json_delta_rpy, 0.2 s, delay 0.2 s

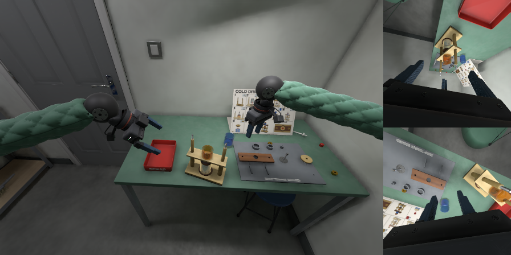R 597 -339 257, 0 0 -100, -42 91 0, 48. L 559 69 304, 9 -65 -75, 99 -3 15, 109. Base. Camera 146 -11 689, 76 -9 -64, -12 -99 0

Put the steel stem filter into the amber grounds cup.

{"right": {"position": {"x": 1.6, "y": -38.9, "z": -15.5}, "rotation": {"roll": -0.3, "pitch": 0.2, "yaw": -0.6}}, "left": {"position": {"x": 0.0, "y": -0.3, "z": 0.0}}}
